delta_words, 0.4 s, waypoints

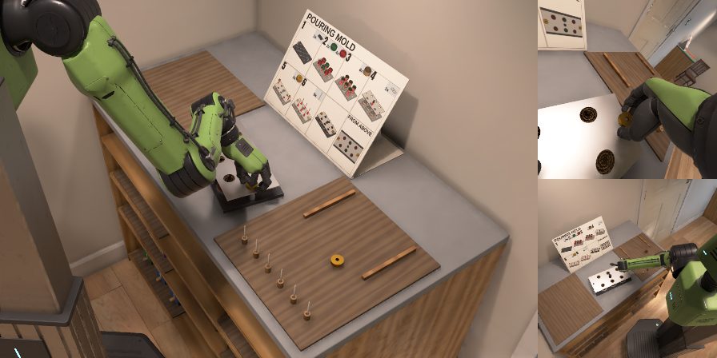R -28 1053 1079, 0 100 0, 87 0 -49, 30, tips 14 23 124, 24 67 125, 6 69 125, -10 41 59. Base. Camera 1120, 1 69 72, 100 -1 0

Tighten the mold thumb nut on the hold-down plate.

R right 1 up 1 ccw 10 tipleft 1 open 7t500498500i499506500m500504501r500499507 B500500500
